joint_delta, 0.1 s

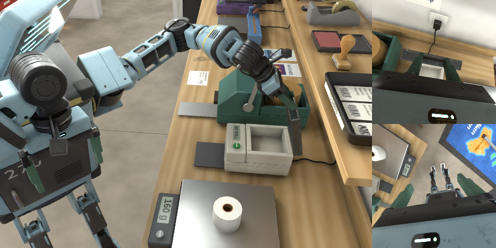R joints 130 7 -69 87 -66 113 -91, 365 12 1287, 0 0 -100, 0 -100 0, 110. L joints 71 108 -48 106 -114 65 -126, 392 697 1170, 50 51 -70, 71 -71 0, 50. Torso joints 480. Camera 853 -75 1753, -62 48 -63, 62 79 -1

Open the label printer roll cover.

R500500500499500500499500 L484444518427441469483495
